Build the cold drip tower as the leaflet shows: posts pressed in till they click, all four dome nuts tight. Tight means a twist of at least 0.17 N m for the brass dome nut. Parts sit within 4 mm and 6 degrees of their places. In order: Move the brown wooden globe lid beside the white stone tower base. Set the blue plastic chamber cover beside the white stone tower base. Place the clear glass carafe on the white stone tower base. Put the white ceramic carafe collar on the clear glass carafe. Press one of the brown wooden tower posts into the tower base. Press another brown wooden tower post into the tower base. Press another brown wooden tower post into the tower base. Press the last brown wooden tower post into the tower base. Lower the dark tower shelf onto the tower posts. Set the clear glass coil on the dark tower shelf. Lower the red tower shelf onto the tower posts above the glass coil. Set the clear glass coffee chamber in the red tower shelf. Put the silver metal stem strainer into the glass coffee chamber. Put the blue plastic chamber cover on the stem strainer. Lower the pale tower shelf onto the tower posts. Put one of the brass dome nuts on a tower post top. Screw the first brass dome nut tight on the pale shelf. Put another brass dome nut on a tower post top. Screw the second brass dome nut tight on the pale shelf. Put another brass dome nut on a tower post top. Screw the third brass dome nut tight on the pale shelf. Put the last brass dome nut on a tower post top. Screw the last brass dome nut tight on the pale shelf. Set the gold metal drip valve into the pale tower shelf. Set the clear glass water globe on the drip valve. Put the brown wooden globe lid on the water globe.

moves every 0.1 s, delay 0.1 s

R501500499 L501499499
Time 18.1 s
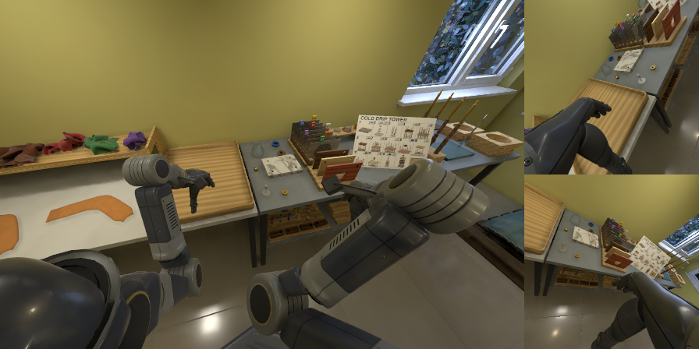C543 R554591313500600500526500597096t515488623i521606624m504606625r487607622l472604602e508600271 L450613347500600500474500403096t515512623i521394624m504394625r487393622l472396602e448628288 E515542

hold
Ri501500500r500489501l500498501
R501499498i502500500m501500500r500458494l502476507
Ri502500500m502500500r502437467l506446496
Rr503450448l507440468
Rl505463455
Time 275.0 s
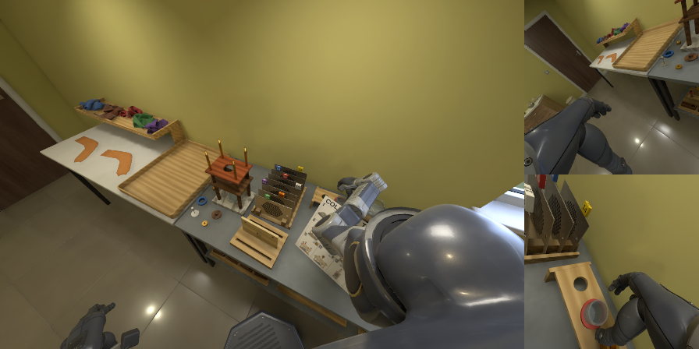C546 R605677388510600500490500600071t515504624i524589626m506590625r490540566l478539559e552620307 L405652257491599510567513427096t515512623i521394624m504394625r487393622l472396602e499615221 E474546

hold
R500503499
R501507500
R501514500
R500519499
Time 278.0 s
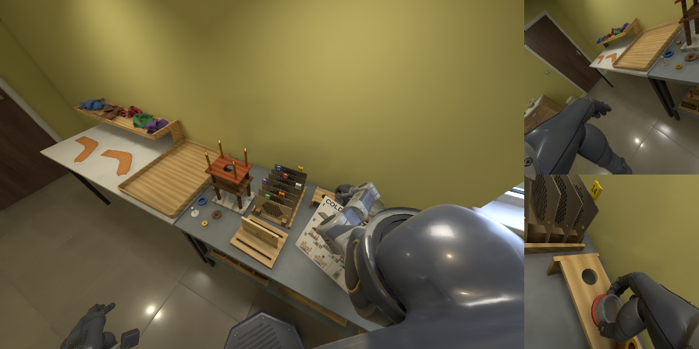C546 R605690388510600501490500600046t515516624i524576625m506578625r490540564l479540557e555620307 L405652257491599510567513427096t515512623i521394624m504394625r487393622l472396602e499615221 E474546

R500483499r500500497l500500498
R499468499r500500497l500500498e490500502
R495453500i499492499r500500497l500500498
R490444500
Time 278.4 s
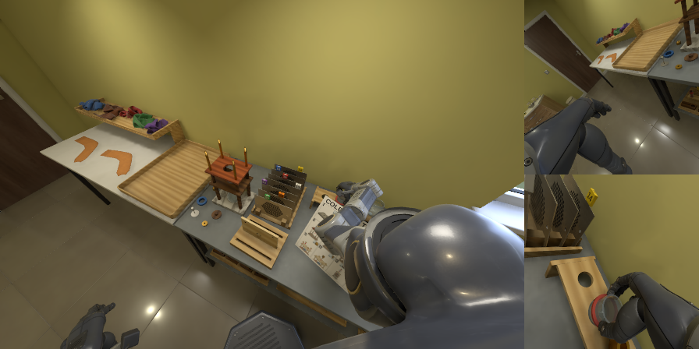C546 R605681388510600501490500600046t515516624i524575625m506578625r490540560l479540554e551620307 L404652257491599510567513427096t515512623i521394624m504394625r487393622l472396602e499615221 E474546

R481442501500499500500t502518497r500501497l500501498
R472444503
R466446504499499500500
R464447504r500501499l500501499
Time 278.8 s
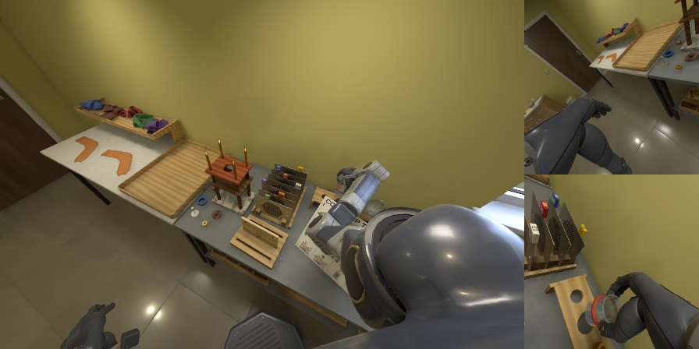C546 R595656390510599502490499599046t516516624i524575625m506578625r490541557l478541552e544620308 L405652257491599510567513427096t515512623i521394624m504394625r487393622l472396602e499615221 E474546

R463447505500498501500
R462447505500498501500
R462447504r499501499e485486516
R463447504499499500500
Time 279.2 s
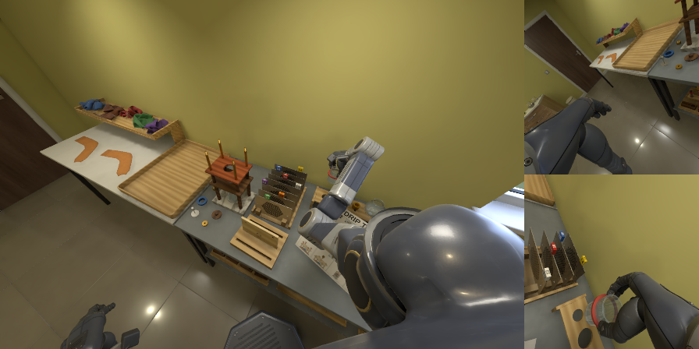C546 R579633392510599502488500599046t516516624i524575625m506578625r490542557l478542551e538617313 L405652257491599510567513427096t515512623i521394624m504394625r487393622l472396602e499615221 E474546

R463447504
R463447504500499501500
R465449504500498501500
R468453503
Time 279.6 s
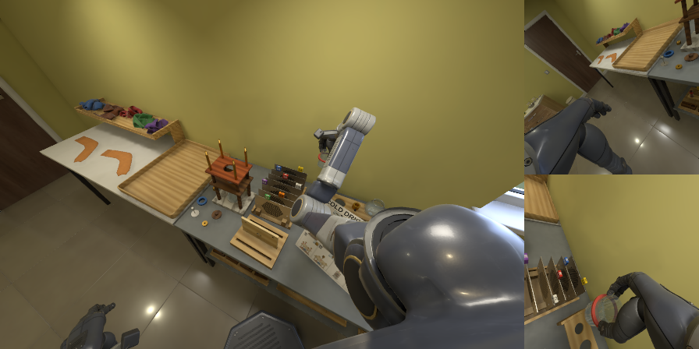C546 R563610394510600502486500599046t516516624i524575625m506578625r490542556l478542551e533607321 L405652257491599510567513427096t515512623i521394624m504394625r487393622l472396602e500615221 E474546

R471459503
R476467502
R487481500
R496493499
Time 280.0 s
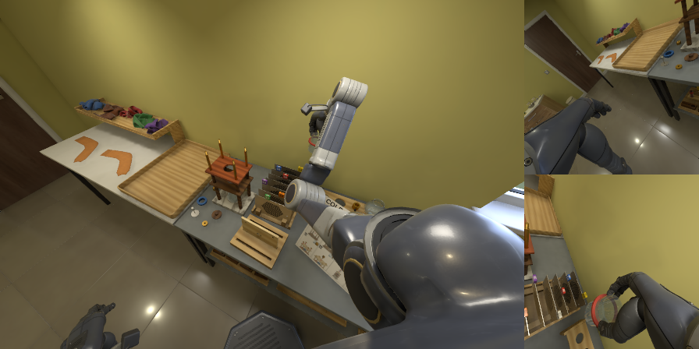C546 R552594396509600501485500599046t516516624i524575625m506578625r490542556l478542551e530600326 L405652257491599510567513427096t515512623i521394624m504394625r487393622l472396602e500615221 E474546

hold
hold
hold
B501502499
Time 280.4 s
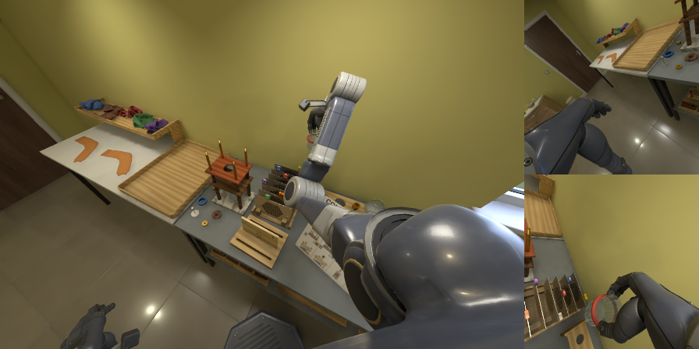C546 R552594396509600501485500599046t516516624i524575625m506578625r490542556l478542551e530599326 L405652257491599510567513427096t515512623i521394624m504394625r487393622l472396602e500615221 E474546

B504507496
B507513494
B510518491
B513522489
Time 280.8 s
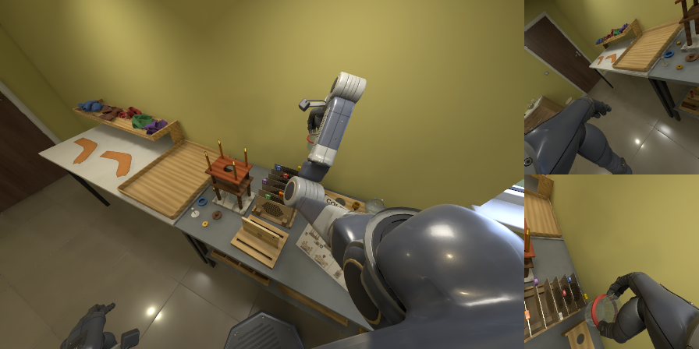C546 R551594396509600501485500599046t516516624i524575625m506578625r490542556l478542551e527600326 L404652257491599510567513427096t515512623i521394624m504394625r487393622l472396602e496615221 E474546

B515527487
B518531485
B521535482
B523539480
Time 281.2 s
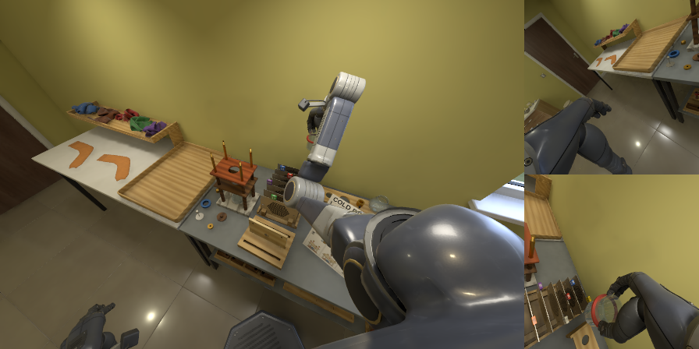C546 R551594396509600501485500599046t516516624i524575625m506578625r490542556l478542551e527600326 L404652257491599510567513427096t515512623i521394624m504394625r487393622l472396602e496615221 E474546

B525543478
B527547477
B529550475
B531553474
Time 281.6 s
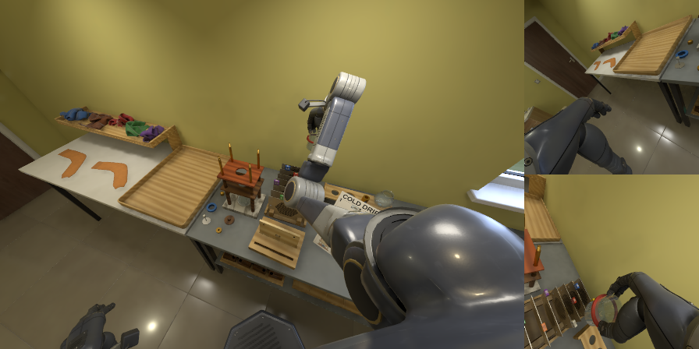C546 R551594396509600501485500599046t516516624i524575625m506578625r490542556l478542551e527600326 L404652257491599510567513427096t515512623i521394624m504394625r487393622l472396602e495615221 E474546

B533555472
B534557471
B535559470
B535560470
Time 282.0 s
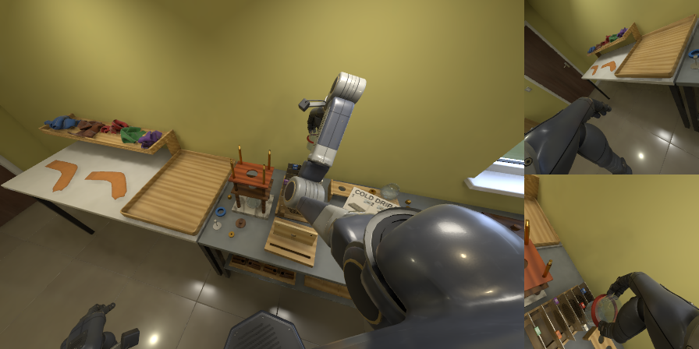C546 R552594396509600501485500599046t516516624i524575625m506578625r490542556l478542551e527600326 L405652257491599510567513427096t515512623i521394624m504394625r487393622l472396602e495615221 E474546

B536561469
B537562469
B537562469
B537562469
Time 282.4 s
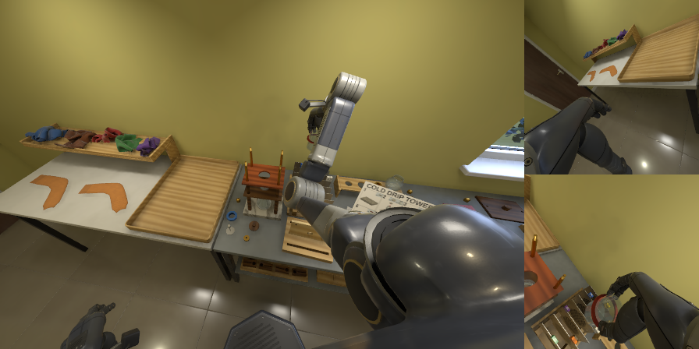C546 R552594396509600501485500599046t516516624i524575625m506578625r490542556l478542551e527600326 L405652257491599510567513427096t515512623i521394624m504394625r487393622l472396602e495615221 E474546

B536561469
B535560470
B535559471
B534557471
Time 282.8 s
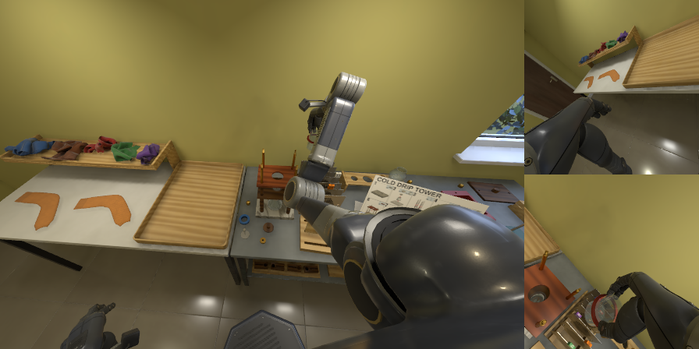C546 R552594396509600501485500599046t516516624i524575625m506578625r490542556l478542551e527600326 L405652257491599510567513427096t515512623i521394624m504394625r487393622l472396602e496615221 E474546

B532554472
B531552474
B529549475
B527546477
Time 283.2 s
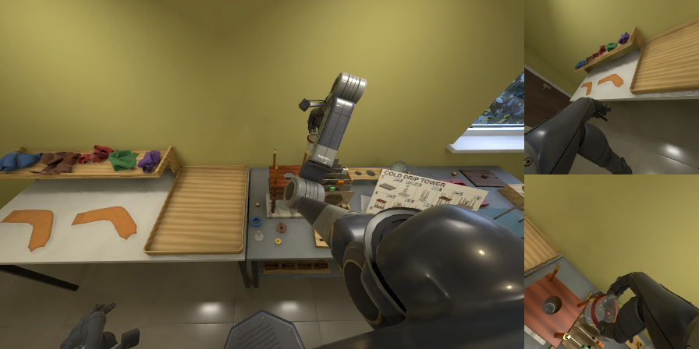C546 R552594396509600501485500599046t516516624i524575625m506578625r490542556l478542551e528600326 L405652257492599510567513427096t515512623i521394624m504394625r487393622l472396602e497615221 E474546

B525543479
B523539480
B520535482
B517530485
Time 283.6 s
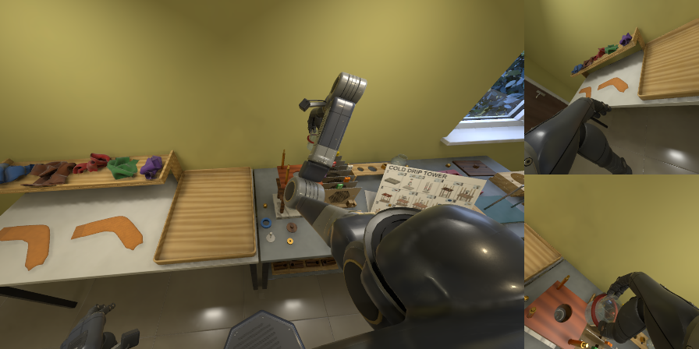C546 R552594396509600501485500599046t516516624i524575625m506578625r490542556l478542551e529600326 L405652257492599510567513427096t515512623i521394624m504394625r487393622l472396602e498615221 E474546

B514526487
B512521489
B510516492
B507511495
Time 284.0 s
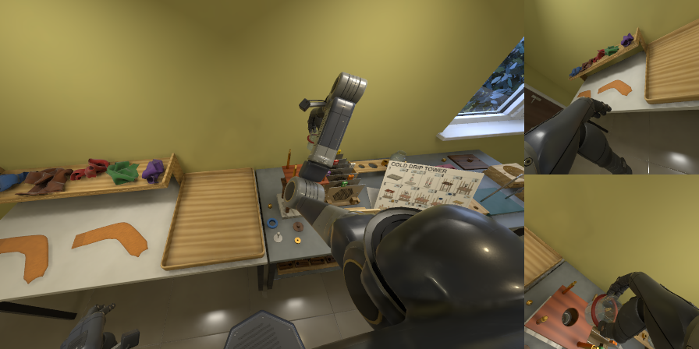C546 R552594396509600501485500599046t516516624i524575625m506578625r490542556l478542551e530600326 L405652257492599510567513427096t515512623i521394624m504394625r487393622l472396602e500615221 E474546

Rt500518497r500501500 B503507497
hold
hold
hold
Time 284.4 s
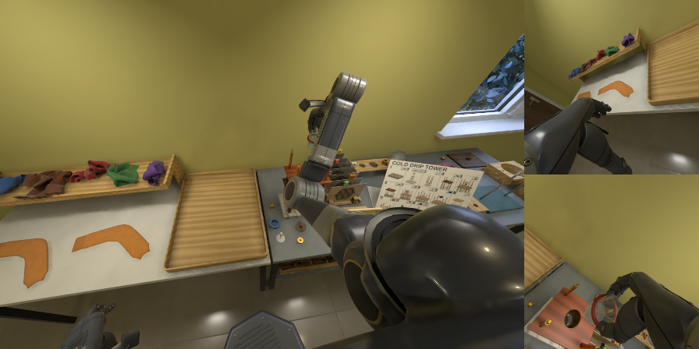C546 R552594396509600501485500599046t515516624i524575625m506578625r490543556l478542551e530600326 L405652256492599510567513427096t515512623i521394624m504394625r487393622l472396602e500615220 E474546

hold
hold
hold
hold
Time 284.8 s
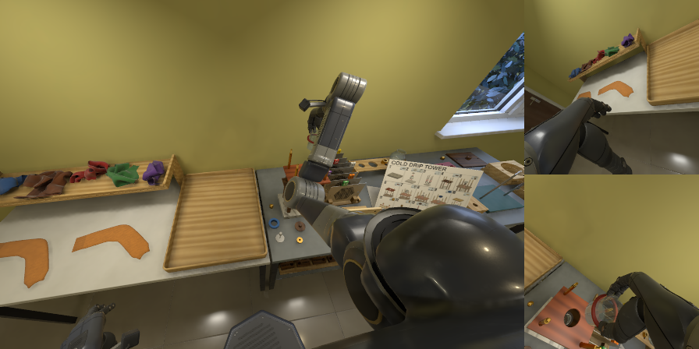C546 R552594396509600501485500599046t515516624i524575625m506578625r490543556l478542551e530600326 L405652257491599510567513427096t515512623i521394624m504394625r487393622l472396602e499615220 E474546

hold
hold
R501511499
R502524500
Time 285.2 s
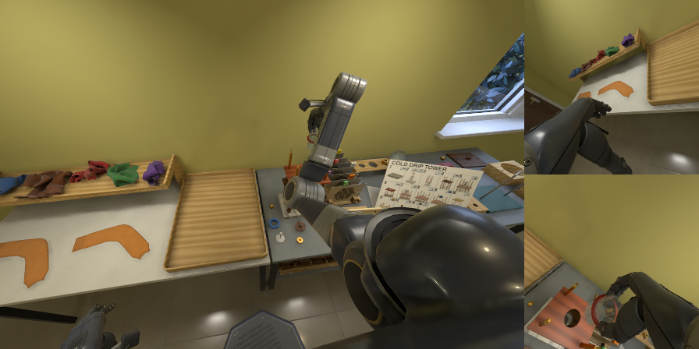C546 R552594396509600502485500599046t515516624i524575625m506578625r490543556l478542551e530601325 L405652257491599510567513427096t515512623i521394624m504394625r487393622l472396602e500615221 E474546

R501536499
R500542498
R500541498t502518497
R500536498
